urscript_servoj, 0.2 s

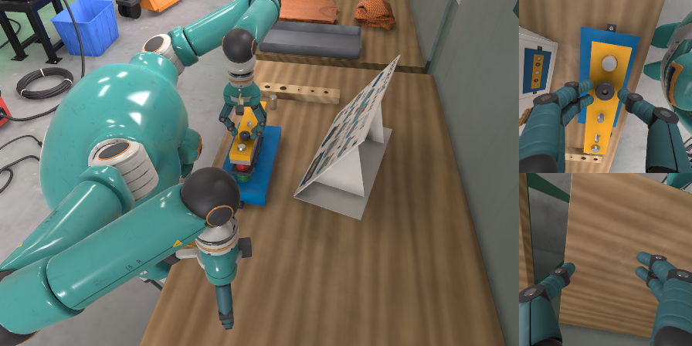R joints 127 130 -77 121 115 -110 -74, 285 -464 213, 0 -1 -100, -11 99 -1, 86, tips 0 -52 145, 12 51 147, -12 51 147. L joints 131 44 -67 120 -64 92 -79, 310 -4 181, 1 -1 -100, -99 11 -1, 33, tips 0 26 145, 12 -25 147, -12 -24 146. Torso joints 406. Base. Camera 342 -755 784, 1 70 -71, 100 -2 -1
servoj([2.2220, 2.2655, -1.3498, 2.1151, 1.9995, -1.9189, -1.2862]) # right
rq_move(81) # right
set_thumb([0.000, -0.052, 0.145]) # right
set_index([0.012, 0.051, 0.147]) # right
set_middle([-0.012, 0.051, 0.147]) # right
servoj([2.2886, 0.7729, -1.1721, 2.0981, -1.1201, 1.5987, -1.3793]) # left
rq_move(188) # left
set_thumb([0.000, 0.026, 0.145]) # left
set_index([0.012, -0.025, 0.147]) # left
set_middle([-0.012, -0.024, 0.146]) # left
set_torso([0.406])
set_base([0.000, 0.000, 0.0000])

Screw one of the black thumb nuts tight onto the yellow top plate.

servoj([2.2234, 2.2657, -1.3470, 2.1144, 2.0006, -1.9213, -1.2858]) # right
rq_move(80) # right
servoj([2.3593, 0.7979, -1.2490, 2.1024, -1.0909, 1.5299, -0.9204]) # left
rq_move(187) # left
set_middle([-0.012, -0.025, 0.147]) # left
